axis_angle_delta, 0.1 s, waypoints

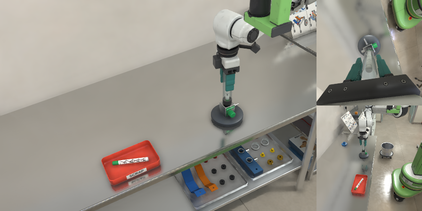R 669 122 160, 0 0 -100, -97 25 0, 42. Base. Camera -91 631 856, 73 -24 -65, -40 -91 -12

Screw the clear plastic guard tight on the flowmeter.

position: -0.1 0.0 -0.1; rotation: 0.00 0.00 1.00 39.4
base: 0.0 0.0 0.0
